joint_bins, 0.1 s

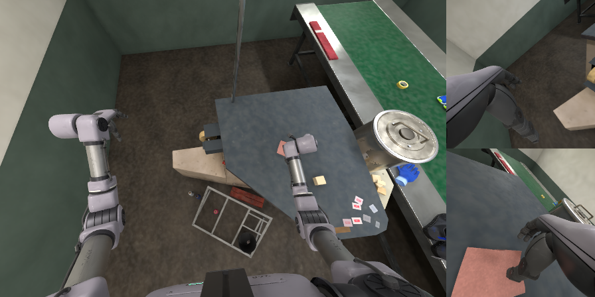R joints 10 15 78 -17 -67 60, 502 -468 1042, 0 0 -100, 56 -83 0, 68, tips 15 5 124, 24 86 125, 5 89 125, -14 88 122, -35 81 111. L joints 26 26 93 26 -82 1, 593 425 1236, 0 0 -100, -100 0 0, 96, tips 15 12 123, 26 -105 124, 5 -106 125, -16 -106 122, -40 -102 103. Torso joints 746. Base. Camera 216 -5 1834, 36 -3 -93, -9 -100 0

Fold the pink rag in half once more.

123 134 137 145 134 105 131 128 131 128 128 125 128 128 125 128 128 125 128 128 127 128 128 128 128 128 128 128 255 128 128 128 128 128 128 128 128 128 128 128 128 128 128 128 128 128 128 128
